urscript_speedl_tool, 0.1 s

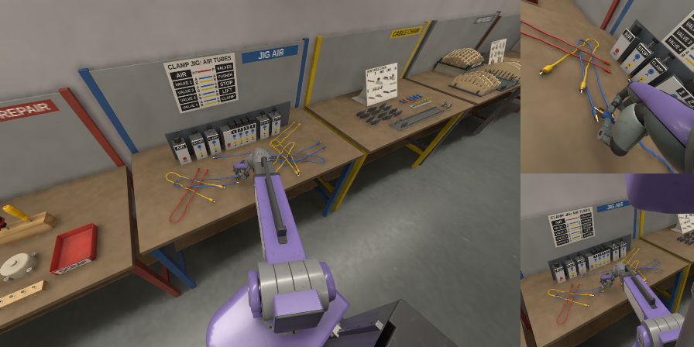R -109 771 686, -5 100 -4, -81 -2 58, 0, tips 17 36 103, 19 58 104, 7 32 70, -8 29 64, -17 31 57. Base. Camera 838, 0 73 68, 100 0 0

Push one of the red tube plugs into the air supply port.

speedl(in_tool([0.083, -0.183, 0.090, 0.06, 0.01, -0.45]), a=5)
rq_move(255)
set_thumb([0.000, 0.000, 0.000])
set_index([0.000, 0.000, 0.000])
set_middle([0.000, 0.000, 0.000])
set_ring([0.000, 0.000, 0.000])
set_little([0.000, 0.000, 0.000])
set_base([0.000, 0.000, 0.00])
